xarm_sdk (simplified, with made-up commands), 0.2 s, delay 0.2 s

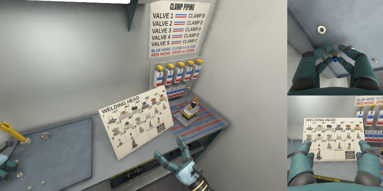R 357 -64 1012, 76 64 7, 64 -77 0, 112, tips 19 -66 131, 19 66 131, -19 66 131, -19 -66 131. L 173 677 886, -13 0 -99, 14 -99 -2, 13, tips 19 15 131, 19 -15 130, -19 -14 131, -19 14 131. Base. Camera 135 16 1470, 77 12 -62, 16 -99 0
right.set_servo_cartesian([356.6, -63.8, 1011.5, 0.2, -86.1, -140.2])
right.set_gripper_position(850)
right.move_thumb(18.6, -65.9, 131.1)
right.move_index(18.6, 65.8, 131.2)
right.move_middle(-18.6, 65.8, 131.2)
right.move_ring(-18.6, -65.8, 131.2)
left.set_servo_cartesian([173.2, 676.5, 885.6, -179.1, 7.5, 8.0])
left.set_gripper_position(102)
left.move_thumb(18.5, 14.8, 130.6)
left.move_index(18.6, -14.9, 130.1)
left.move_middle(-18.6, -13.9, 130.6)
left.move_ring(-18.6, 13.9, 130.8)
base.move(0.0, 0.0, 0.0)

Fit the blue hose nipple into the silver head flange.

right.set_servo_cartesian([356.6, -63.5, 1011.5, -0.5, -86.1, -139.6])
right.move_thumb(18.6, -65.8, 131.2)
right.move_index(18.6, 65.7, 131.2)
right.move_middle(-18.6, 65.7, 131.2)
right.move_ring(-18.6, -65.7, 131.2)
left.set_servo_cartesian([173.2, 676.5, 885.7, -179.1, 7.5, 8.0])
left.set_gripper_position(21)
left.move_thumb(18.5, 9.6, 130.8)
left.move_index(18.6, -9.4, 131.2)
left.move_middle(-18.6, -15.1, 131.4)
left.move_ring(-18.6, 14.9, 131.3)
